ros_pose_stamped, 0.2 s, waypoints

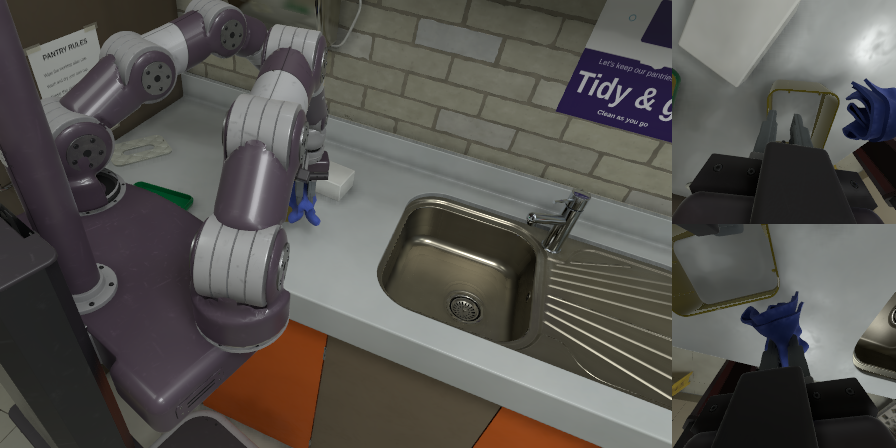R 477 36 130, 1 0 -100, 70 -71 1, 15. L 564 161 117, -2 -2 -100, -76 -65 3, 22. Base. Camera -214 -487 833, 64 39 -67, 60 -79 11
right_pose: {position: {x: 0.4772, y: 0.0359, z: 0.1295}, orientation: {x: 0.925, y: 0.379, z: 0.003, w: 0.002}}
right_gripper: {position: 0.0152}
left_pose: {position: {x: 0.5643, y: 0.1610, z: 0.1169}, orientation: {x: 0.908, y: -0.419, z: -0.007, w: 0.015}}
left_gripper: {position: 0.0221}
base: {forward: 0.0000, left: 0.0000, turn_left: 0.000}

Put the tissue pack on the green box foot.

right_pose: {position: {x: 0.4775, y: 0.0354, z: 0.1294}, orientation: {x: 0.925, y: 0.380, z: 0.003, w: 0.002}}
right_gripper: {position: 0.0082}
left_pose: {position: {x: 0.5646, y: 0.1605, z: 0.1168}, orientation: {x: 0.908, y: -0.419, z: -0.007, w: 0.014}}
base: {forward: 0.0027, left: -0.0026, turn_left: -0.095}
